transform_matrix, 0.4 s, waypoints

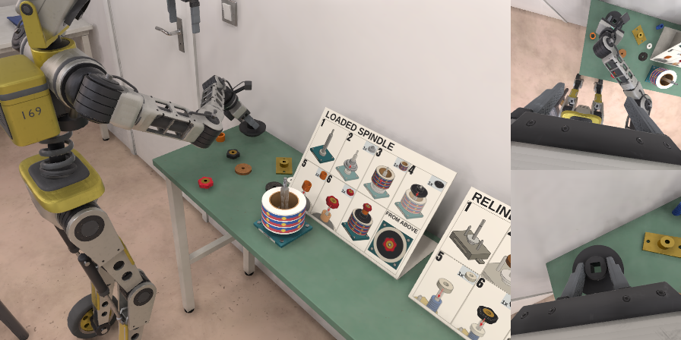R 618 -55 90, 62 -16 -77, -25 -97 0, 40. L 404 -12 471, 0 0 -100, 0 -100 0, 110. Base. Camera -264 -1153 893, 51 63 -58, 78 -63 0
right matrix: 0.740 -0.254 0.622 0.618 -0.196 -0.967 -0.162 -0.055 0.643 -0.002 -0.766 0.090; gripper: 0.040
left matrix: 1.000 0.001 0.001 0.404 0.001 -1.000 -0.001 -0.012 0.001 0.001 -1.000 0.471; gripper: 0.110
base: 0.000 0.000 0.000

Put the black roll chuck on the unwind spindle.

right matrix: 0.760 -0.144 0.634 0.561 -0.108 -0.990 -0.096 -0.167 0.641 0.005 -0.767 0.172; gripper: 0.029
